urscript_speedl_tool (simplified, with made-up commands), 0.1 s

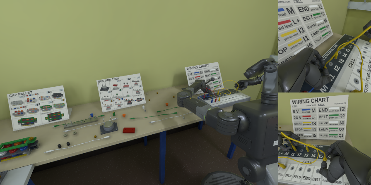R 845 597 1107, -64 76 -7, -11 0 99, 2, tips 17 34 107, 18 56 108, 7 45 63, -10 43 56, -22 42 51. L 646 650 1137, 57 80 -18, -31 0 -95, 6, tips 20 -32 104, 18 -63 108, 7 -43 71, -10 -42 63, -21 -38 57. Base. Camera 1496, -3 46 89, 100 6 0

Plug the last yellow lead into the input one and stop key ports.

right: speedl(in_tool([0.016, -0.009, 0.009, 0.00, 0.00, 0.00]), a=5)
right: rq_move(254)
right: set_thumb([0.000, 0.000, 0.000])
right: set_index([0.000, 0.000, 0.000])
right: set_middle([0.000, 0.000, 0.000])
right: set_ring([0.000, 0.000, 0.000])
right: set_little([0.000, 0.000, 0.000])
left: speedl(in_tool([0.007, 0.000, -0.033, 0.00, 0.00, 0.00]), a=5)
left: rq_move(218)
left: set_thumb([0.000, 0.000, 0.000])
left: set_index([0.012, 0.012, -0.004])
left: set_middle([0.000, 0.000, 0.000])
left: set_ring([0.000, 0.000, 0.000])
left: set_little([0.000, 0.000, 0.000])
set_base([0.000, 0.000, 0.00])
